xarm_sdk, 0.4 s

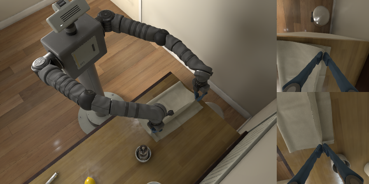R 680 -43 78, 0 0 -100, 98 -22 0, 2. L 757 296 77, 17 -4 -98, 96 -21 18, 1. Camera 892 -400 1315, -32 34 -88, 75 66 -1
right.set_servo_cartesian([680.3, -43.2, 77.9, -180.0, -0.2, 77.2])
right.set_gripper_position(11)
left.set_servo_cartesian([756.8, 296.2, 77.3, 169.8, -0.1, 77.4])
left.set_gripper_position(9)

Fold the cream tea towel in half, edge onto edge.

right.set_servo_cartesian([701.2, -47.8, 55.2, -189.2, -0.3, 77.2])
right.set_gripper_position(1)
left.set_servo_cartesian([776.5, 292.6, 55.5, 159.4, -0.1, 77.3])
left.set_gripper_position(6)
